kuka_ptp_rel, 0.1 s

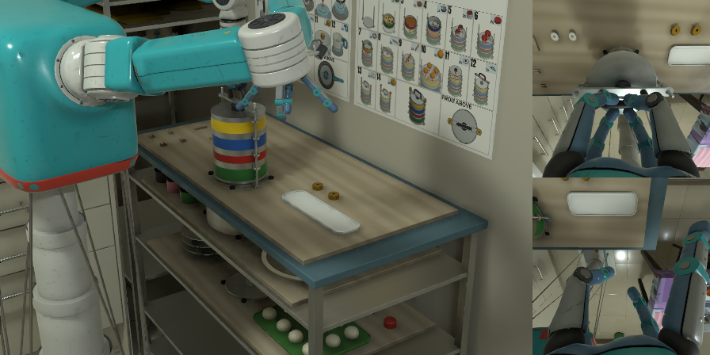R joints 75 86 -59 123 -76 93 15, 366 -334 290, 0 0 -100, -77 -64 0, 31, tips 0 -22 123, 96 0 109, 0 22 123, -90 0 114. L joints 103 24 -87 75 -74 80 18, 483 4 249, 2 -2 -100, 64 -77 2, 13, tips 0 13 121, 14 0 122, 0 -13 121, -13 0 121. Torso joints 509. Base. Camera -492 -1446 750, 54 74 -39, 80 -60 -2

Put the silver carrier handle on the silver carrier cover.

R: GRIP(30.9)
L: GRIP(18.8)
L: SET_thumb({thumb_x 0.0, thumb_y 1.6, thumb_z 0.2})
L: SET_index({index_x 1.7, index_y 0.0, index_z 0.2})
L: SET_middle({middle_x 0.0, middle_y -1.7, middle_z 0.2})
L: SET_ring({ring_x -1.6, ring_y 0.0, ring_z 0.2})
